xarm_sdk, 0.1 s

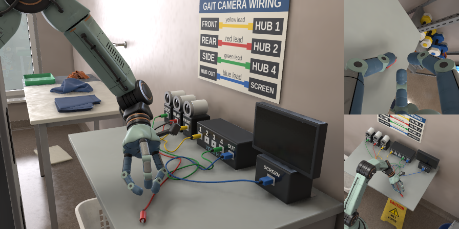R 417 -209 70, -21 -76 -61, -92 -6 39, 23, tips 0 -19 147, 17 9 146, -17 10 147. Base. Camera 166 -791 427, 45 84 -29, 88 -47 0
arm.set_servo_cartesian([417.2, -208.9, 70.2, 147.4, -43.1, -62.3])
arm.set_gripper_position(136)
arm.move_thumb(0.0, -19.5, 147.0)
arm.move_index(16.7, 9.5, 146.5)
arm.move_middle(-16.9, 9.6, 146.7)
base.move(0.0, 0.0, 0.0)

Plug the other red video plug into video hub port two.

arm.set_servo_cartesian([407.2, -214.2, 49.4, 147.3, -43.2, -68.5])
arm.move_index(16.3, 9.9, 146.3)
arm.move_middle(-16.6, 9.8, 146.7)
base.move(0.2, 0.0, 0.0)
